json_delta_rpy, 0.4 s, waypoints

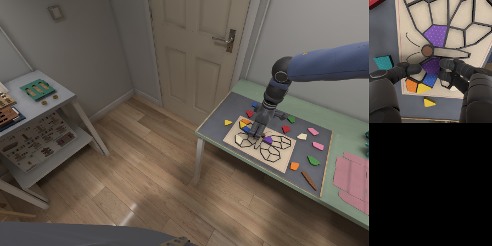R 778 -66 35, -1 0 -100, -99 13 1, 36, tips 0 -31 158, 15 28 160, -15 28 160. Camera 129 30 715, 60 29 -75, 43 -90 0

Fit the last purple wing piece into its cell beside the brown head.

{"arm": {"position": {"x": 0.2, "y": -0.4, "z": -6.8}, "rotation": {"roll": 0.2, "pitch": 0.6, "yaw": -0.1}, "grip": 0.14, "thumb": {"thumb_x": 0.0, "thumb_y": 3.3, "thumb_z": -1.3}, "index": {"index_x": 0.0, "index_y": -2.4, "index_z": -0.7}, "middle": {"middle_x": 0.0, "middle_y": -3.1, "middle_z": -1.1}}}
